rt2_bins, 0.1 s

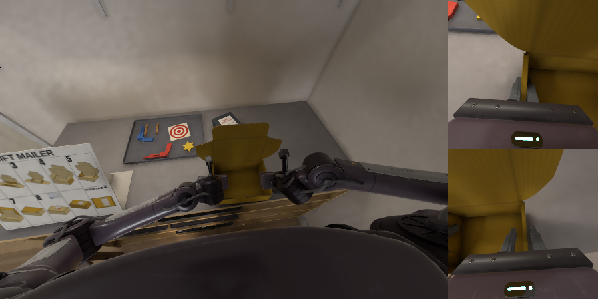R 360 -222 896, 57 -3 -82, -5 -100 0, 30. L 407 -7 839, 58 -3 -82, -6 -100 -1, 9. Base. Head -9 54. Camera 125 -12 1440, 57 -9 -81, -15 -99 0

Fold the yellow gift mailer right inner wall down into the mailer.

0 128 128 128 128 128 128 186 130 128 128 128 128 128 240 128 128 128 128 128
